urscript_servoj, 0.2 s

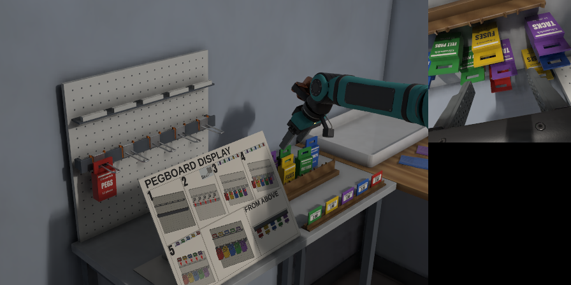R joints 8 -1 101 12 51 -22, 749 -63 990, 50 9 -86, -17 99 0, 72. Camera -416 1041 1672, 75 -53 -40, -57 -82 0
servoj([0.1412, -0.0222, 1.7670, 0.2013, 0.8948, -0.3924])
rq_move(89)

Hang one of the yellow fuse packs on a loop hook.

servoj([0.1716, -0.0120, 1.7925, 0.2176, 0.8654, -0.4346])
